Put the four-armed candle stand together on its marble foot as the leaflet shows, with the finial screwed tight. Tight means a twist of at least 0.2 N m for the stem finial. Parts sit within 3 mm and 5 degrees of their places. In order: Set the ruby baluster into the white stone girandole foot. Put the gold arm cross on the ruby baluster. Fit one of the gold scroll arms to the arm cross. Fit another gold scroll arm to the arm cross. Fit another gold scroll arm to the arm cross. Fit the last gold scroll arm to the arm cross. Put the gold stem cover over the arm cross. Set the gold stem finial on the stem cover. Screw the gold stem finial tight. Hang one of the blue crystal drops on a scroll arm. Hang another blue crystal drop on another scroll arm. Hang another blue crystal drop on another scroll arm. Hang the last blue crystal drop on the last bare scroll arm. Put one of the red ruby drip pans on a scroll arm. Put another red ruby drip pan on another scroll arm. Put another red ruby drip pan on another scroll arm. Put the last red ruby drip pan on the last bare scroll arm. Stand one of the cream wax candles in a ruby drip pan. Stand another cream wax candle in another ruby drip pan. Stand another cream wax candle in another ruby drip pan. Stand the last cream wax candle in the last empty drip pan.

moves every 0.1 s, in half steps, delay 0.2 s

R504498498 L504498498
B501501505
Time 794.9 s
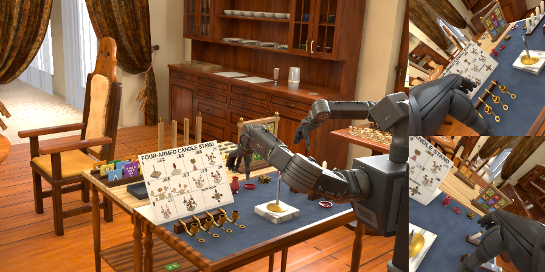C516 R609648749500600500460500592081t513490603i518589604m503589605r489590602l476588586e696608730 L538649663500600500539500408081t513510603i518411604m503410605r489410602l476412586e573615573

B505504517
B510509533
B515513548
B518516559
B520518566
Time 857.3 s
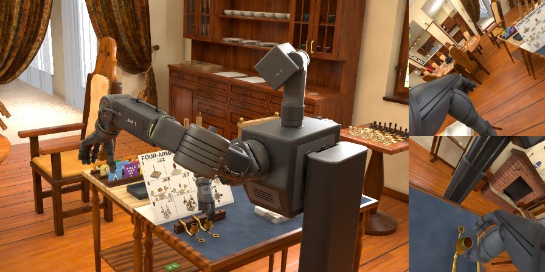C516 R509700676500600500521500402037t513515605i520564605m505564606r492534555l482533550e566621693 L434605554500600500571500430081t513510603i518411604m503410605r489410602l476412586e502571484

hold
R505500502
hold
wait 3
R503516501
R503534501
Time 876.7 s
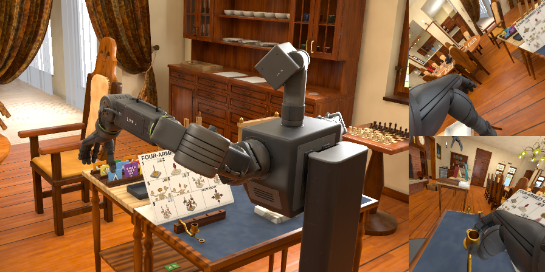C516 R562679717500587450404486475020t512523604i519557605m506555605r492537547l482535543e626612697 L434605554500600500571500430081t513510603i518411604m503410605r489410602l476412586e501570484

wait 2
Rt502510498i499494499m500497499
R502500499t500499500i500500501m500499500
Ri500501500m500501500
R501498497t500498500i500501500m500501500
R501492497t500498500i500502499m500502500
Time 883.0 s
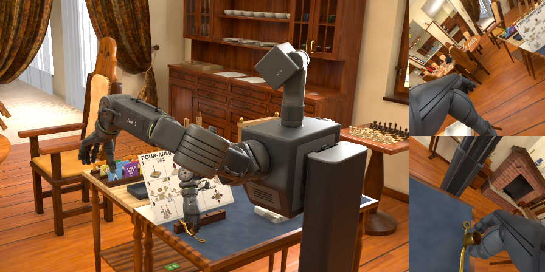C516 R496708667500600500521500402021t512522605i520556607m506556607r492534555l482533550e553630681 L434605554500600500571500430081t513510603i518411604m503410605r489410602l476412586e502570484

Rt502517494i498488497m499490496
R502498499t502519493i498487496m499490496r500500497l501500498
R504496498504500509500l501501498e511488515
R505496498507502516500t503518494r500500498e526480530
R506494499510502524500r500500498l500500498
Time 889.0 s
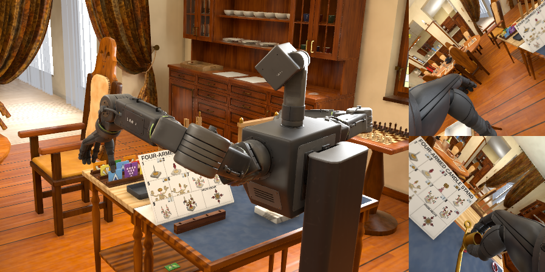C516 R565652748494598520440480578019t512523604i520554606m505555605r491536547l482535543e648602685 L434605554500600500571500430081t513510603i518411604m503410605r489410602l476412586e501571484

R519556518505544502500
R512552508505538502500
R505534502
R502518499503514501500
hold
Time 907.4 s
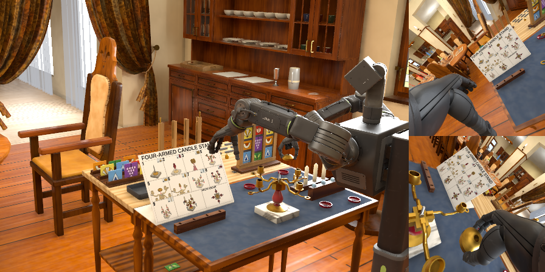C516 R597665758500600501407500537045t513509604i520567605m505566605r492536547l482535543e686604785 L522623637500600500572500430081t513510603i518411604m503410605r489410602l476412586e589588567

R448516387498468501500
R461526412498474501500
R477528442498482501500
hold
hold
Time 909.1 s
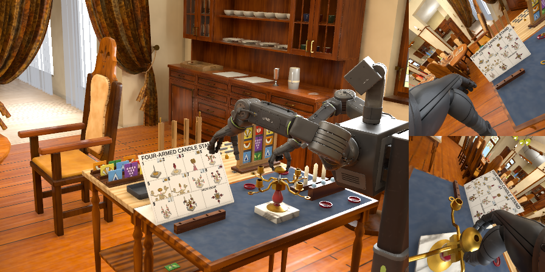C516 R585670734500600500401500512045t512509604i520567605m506567605r492536547l482535543e662605781 L521623637500600500572500430081t513510603i518411604m503410605r489410602l476412586e589588567

R503508501500498504500
R502518499e502512504
R504530498498498505500e499520503
R504538498
R504540500
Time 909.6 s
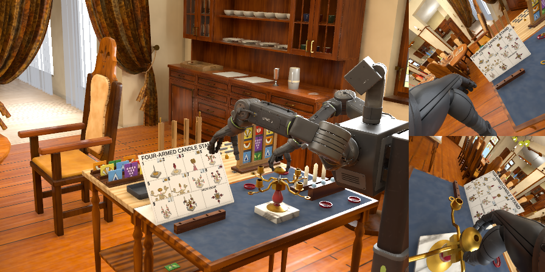C516 R585671734499600500401499512045t513509604i520567605m506566605r492536547l482535543e662606781 L521623637500600500572500430081t513510603i518411604m503410605r489410602l476412586e589588567

R503538501
R504526500
hold
hold
hold
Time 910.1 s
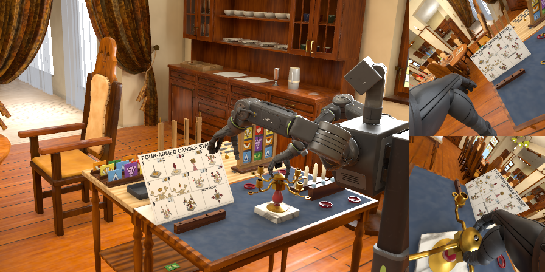C516 R585679734498600499401498511045t513509604i520567605m506566605r492536547l482535543e661611782 L521623637500600500572500430081t513510603i518411604m503410605r489410602l476412586e589588567

hold
Rt501508499i499496499m500496499
Rt499500500i500499500m500499500
R503500501t500499500i500501500m500501500
R503498501t500499500i500502500m500502500
R503490501t500499500i500503500m500503500
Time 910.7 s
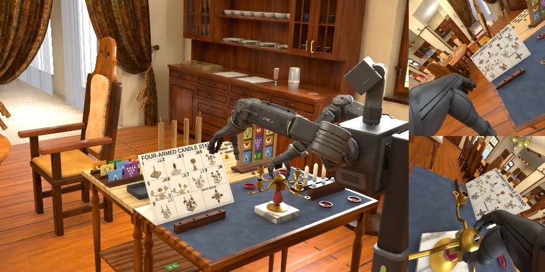C516 R585679734498600499401498511047t513507604i521567605m505567606r492536547l482535543e661612782 L521623637500600500572500430081t513510603i518411604m503410605r489410602l476412586e589588567

R502478499t500498500i500503500m500503500
R502464499t500492500i500509500m500509500r500500502l500500502
R503454501t500494500m500509500r500499503l500499503
R510454518r500498506l500498505
R518460540r500499505l500499503e542466506
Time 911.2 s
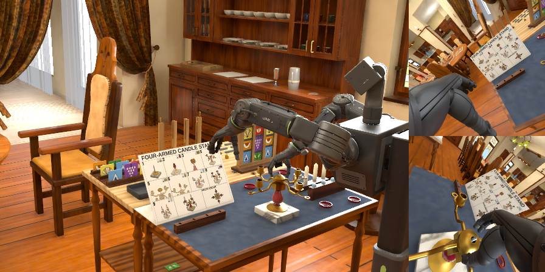C516 R585677734497600499401498511055t513504604i521572605m506572606r492536547l482535543e662610782 L521623637500600500572500430081t513510603i518411604m503410605r489410602l476412586e589588567

R532470573i499501500r500500503l500500503
R542478601r500500502l500500502
R551486620r500500502l501500502
R555494629502500499500
R556502633e602502503
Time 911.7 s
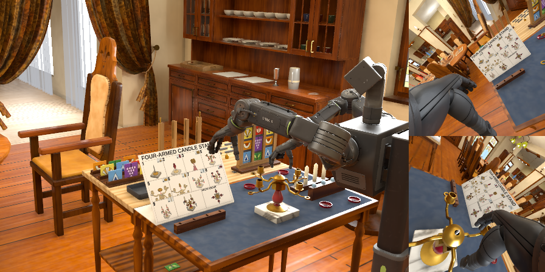C516 R588669743498600499401498511066t513500604i520578605m506578606r492534553l482533548e672605784 L521623637501600500572500430081t513510603i518411604m503410605r489410602l476412586e589588567

R554506633r500500501l500500501
R554512632
R551516631
R553520630
R553524630501500497500
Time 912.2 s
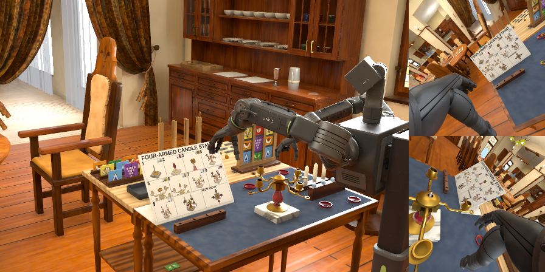C516 R599670770498600500401498511066t513500604i520579605m506578606r492534555l482533550e694606785 L522623637500600500572500430081t513510603i518411604m503410605r489410602l476412586e589588567

R555530629
R556536626
R554544623e519528498
R550554618e501526502
R549566612
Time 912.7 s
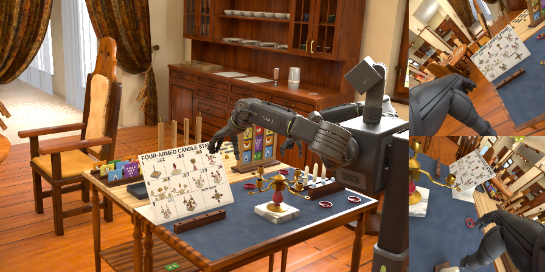C516 R610676799499600499401499511066t513500604i520579605m506578606r492534556l482533550e704612784 L522623637500600500572500430081t513510603i518411604m503410605r489410602l476412586e589588567

R547578606
R541592593
R533602580
R522604556
R515594535
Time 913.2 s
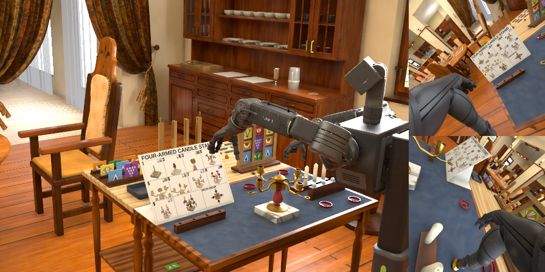C516 R618689819499600499401499511066t513500604i520579605m506578606r492534556l482533550e703619785 L522623637500600500572500430081t513510603i518411604m503410605r489410602l476412586e589588567

R509564516502500499500
R504534505
hold
hold
hold
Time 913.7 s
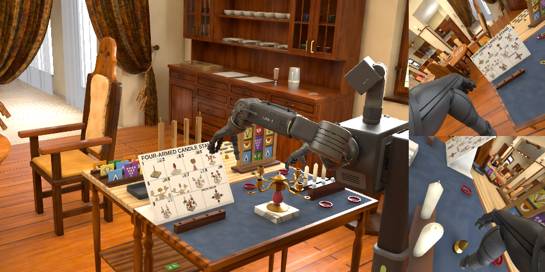C516 R622705827499600499401499511066t513500604i520578605m506578606r492534556l482533550e697629785 L522623638500600500572500430081t513510603i518411604m503410605r489410602l476412586e589588567

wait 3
R501498497
hold
R501498497
hold
hold
R502514499t500506500i500494500m500495500
R502530499t500512500i500489500m500489500
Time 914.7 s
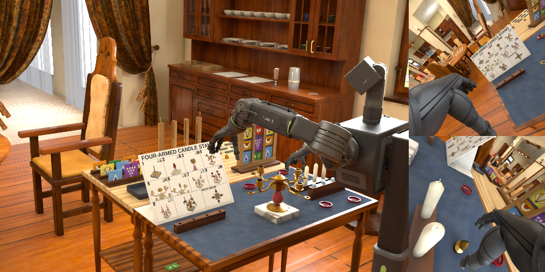C516 R621706827499600500401499511066t513500604i520578605m506578606r492534556l482533550e697629785 L522623637500600500572500430081t513510603i518411604m503410605r489410602l476412586e589588567

R504546498t500512500i500488500m500488500
R502550499502502499500t500512500i500488500m500488500
R504546498t500505500i500498500m500497499e480524500
R504536500t501518497i500492499m499491498r500500498l500500498e484516498
R502524499500500500500t500501500i500497500m500497500r500499500l500499500
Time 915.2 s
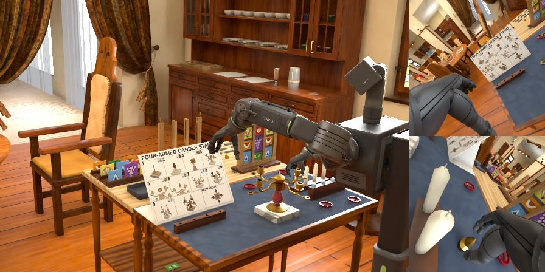C516 R622713827500600500401500511038t513514604i520564605m506564606r492534556l482533550e695633785 L522623637500600500572500430081t513510603i518411604m503410605r489410602l476412586e589588567

R502512499t500507499i500494499m500495499r499500500l501500500
Rt499495501i500501500m500501501r500500501l500500501
hold
hold
Rt500504500i500496500m500495500
Ri500496500
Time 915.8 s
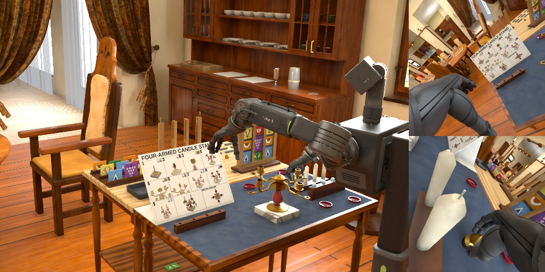C516 R622717827500600500401500511030t512518604i520561605m505561605r492534555l482533550e693636784 L522623637500600500572500430081t513510603i518411604m503410605r489410602l476412586e589588567

Rm500495500
Rt500504500i500496500m500495500
Rm500495500
Rt500503500i500496500m500495500
R500500500t500504500i500496500m500495500
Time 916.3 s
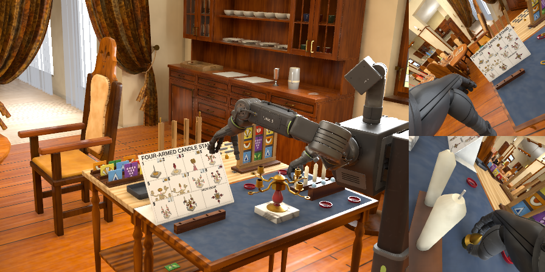C516 R622717827500600500401500512017t513525604i520555605m505553605r492534555l482533550e693636784 L522623637500600500572500430081t513510603i518411604m503410605r489410602l476412586e589588567

Rt500499500i500496500m500495500
Ri500496500m500495500
R501498497i500496500m500494500
R501486497i500495500m500494499
R504468498i500495500m500494499
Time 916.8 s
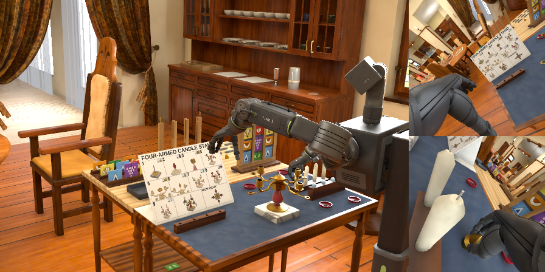C516 R621717827500600500401500512013t513523605i520550605m505548606r492534555l482533550e693636784 L522623637500600500572500430081t513510603i518411604m503410605r489410602l476412586e589588567

R504436498t500505499i500499499m500498498
R503410497t501512497i499498498m500497497r500500498l501500499
R502390495t502518495i499496497m499495496l501500498
R501384497i499494497m499493496r500500497e529438502
R502394499t501514496i498492498l501500498
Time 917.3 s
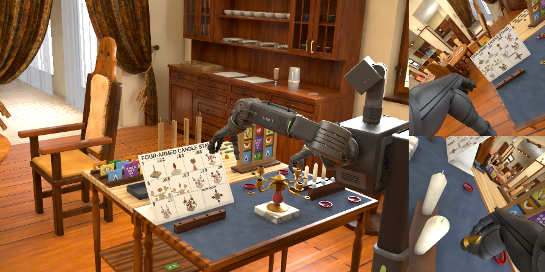C516 R622707827500600500401500512010t513524604i520549605m505546605r492534555l482533550e696631785 L522623638500600500572500430081t513510603i518411604m503410605r489410602l476412586e589588567

R502410499m500492496r500500498l500500498
R502440499i498492497m500492497r500500498l500500498
Rm500493497r500500498l500500498
hold
Rt500514496r500500498l500500498
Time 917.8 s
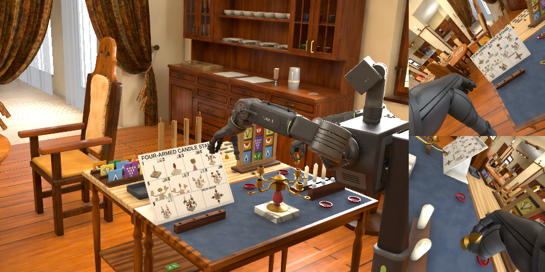C516 R622689827500600500401500512008t513526604i519549605m505545605r492534551l482533546e701621785 L522623637500600500572500430081t513510603i518411604m503410605r489410602l476412586e589588567

hold
hold
Rr499501498l500501499 B500503500
R501498497 B499511500
B498523500
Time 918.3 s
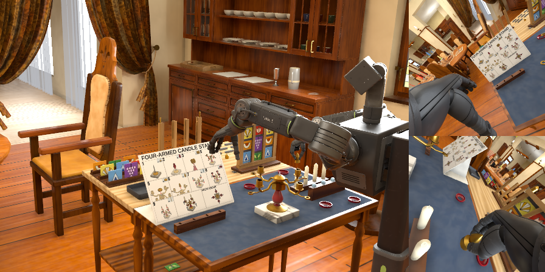C516 R622688827500600500401500512008t513526604i520548605m505544605r492534549l482533544e702620785 L522623637500600500572500430081t513510603i518411604m503410605r489410602l476412586e589588567

B498535500
B498546500
B497553499
B496558499
B496561499
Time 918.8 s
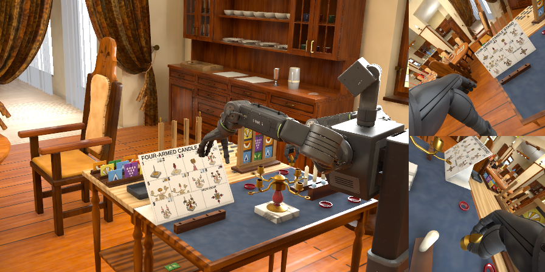C516 R611688814500600500401500511008t513526604i520548605m505544605r491534548l482534544e692620774 L510623624500600500572500430081t513510603i518411604m503410605r489410602l476412586e580589556

B496561500
B496557500
B497551500
B498543499
B498534499
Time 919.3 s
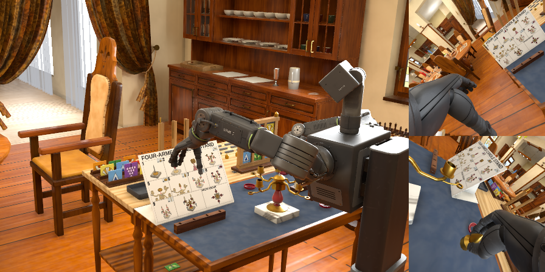C516 R590688789500600500401500512008t513526604i520548605m505544605r491534548l482534544e672620749 L489623600501600500571500430081t513510603i518411604m503410605r489410602l476412586e559588532

Rt500514496m500495498r500501499l500501499 B498522500
B499510500
hold
hold
hold
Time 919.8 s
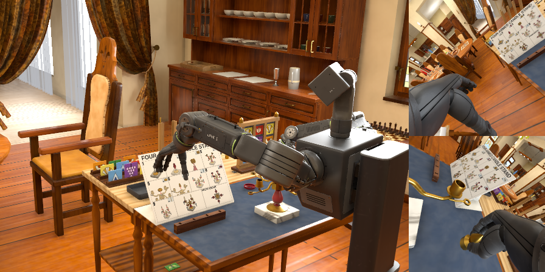C516 R582688779500600500401500512008t513526604i520548605m506545605r491535547l482535543e662620737 L481623590501600500571500430081t513510603i518411604m503410605r489410602l476412586e548588520

hold
hold
hold
hold
hold
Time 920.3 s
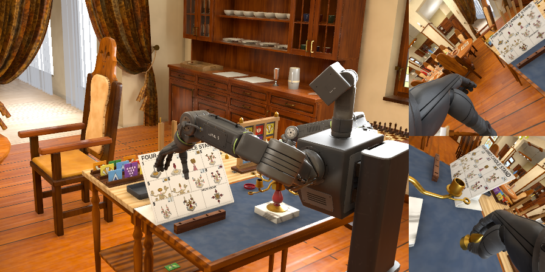C516 R582688780500600500401500512008t513526604i520548605m506545605r491535547l482535543e662620738 L481623591500600500571500430081t513510603i518411604m503410605r489410602l476412586e548588520

hold
hold
hold
R502480484
R503462466
R505444437
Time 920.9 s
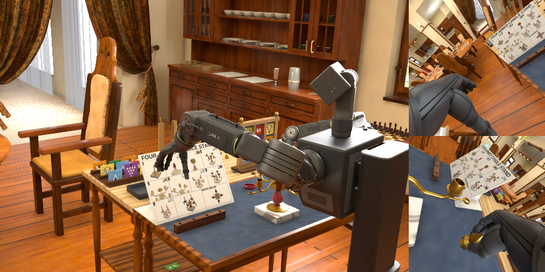C516 R582688780500600500401500512008t513526604i520548605m506545605r491535547l482535543e662620737 L481623591500600500571500430081t513510603i518411604m503410605r489410602l476412586e548588521

R509434411
R509430391
R509430380
R509436376
R510444373
